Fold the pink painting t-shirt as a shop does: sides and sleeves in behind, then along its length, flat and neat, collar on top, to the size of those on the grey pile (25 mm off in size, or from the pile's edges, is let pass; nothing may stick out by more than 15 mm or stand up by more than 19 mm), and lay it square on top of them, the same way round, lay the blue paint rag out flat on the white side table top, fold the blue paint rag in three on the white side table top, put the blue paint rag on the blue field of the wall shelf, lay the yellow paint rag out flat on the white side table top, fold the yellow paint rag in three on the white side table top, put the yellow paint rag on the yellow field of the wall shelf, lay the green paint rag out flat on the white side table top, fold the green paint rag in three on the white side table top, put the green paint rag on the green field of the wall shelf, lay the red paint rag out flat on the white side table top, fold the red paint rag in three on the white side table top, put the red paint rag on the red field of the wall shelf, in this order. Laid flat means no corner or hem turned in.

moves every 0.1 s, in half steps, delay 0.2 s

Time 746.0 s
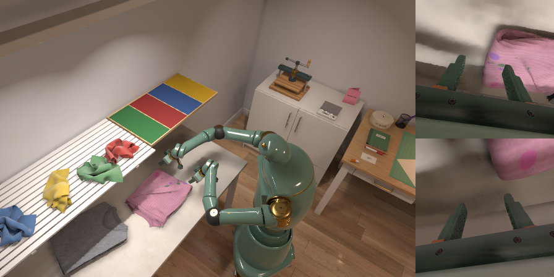C544 R460859559449581529446497416063e546813585 L509858526455586525446496416062e538817441

R483534487480488510500 L485540498482490509500
R484538486485490510500 L489542497485490510500
R491538489492494505500 L495542496492494505500
R499540494 L500542496497498502500
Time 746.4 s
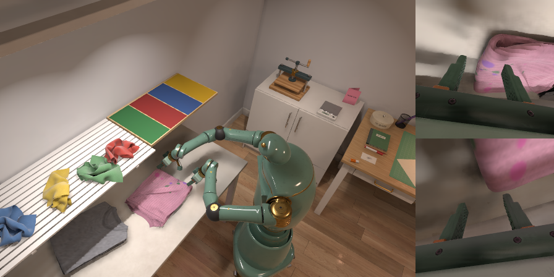C544 R456866556443581516453484413057e548817587 L506866526449585512451484414058e538817446

R501532497 L502532499
R502520499 L501520502
R503510501 L503510501
hold
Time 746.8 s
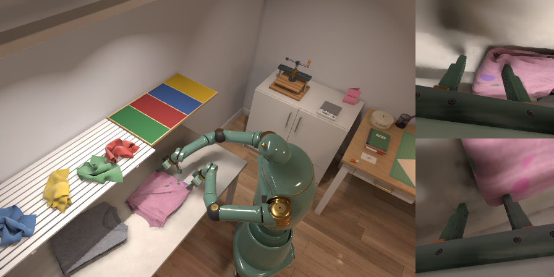C544 R455873555442580513455481413057e549821586 L505874526448585509454480414058e540821449

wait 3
L500500500
R499500498498500501492 L499502498500500500491
R496504493 L497504495
R494506490500500500488 L495504492500500500488
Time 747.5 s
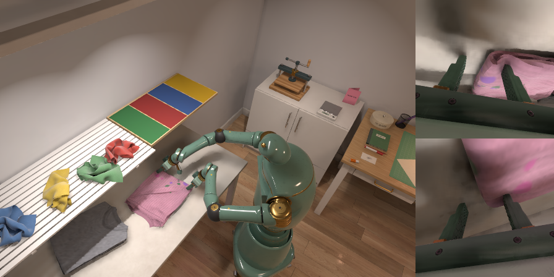C544 R455874555441580513455481413057e549822586 L505875526448585509453480414058e540822449

R494504490501500502500 L495502489
R496500490501500502492 L496500490500500500491
R497500492 L495500492
R496500493500500500491 L495500492500500500490
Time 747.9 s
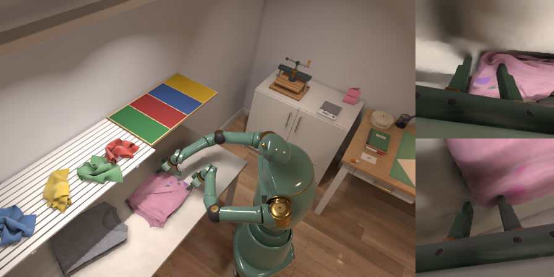C544 R454875553441580513455480413032e548823584 L504875524448585509453480414032e540823447

R495500492 L494500490500500500490
R496500490500500500490 L494502490500500500490
R495500489 L494502490500500500490
R494500490500500500493 L495502492502500499493
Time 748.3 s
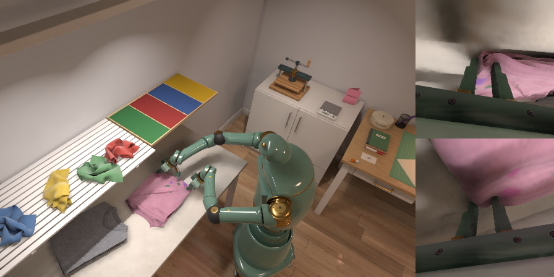C544 R453875552441580513455480413015e548823582 L503875522447585509453480414013e540822446

R494500490499500498493 L495500492502500499493
R496504493 L496502493499500498500
R498502497 L497502495
R500498500 L499500498
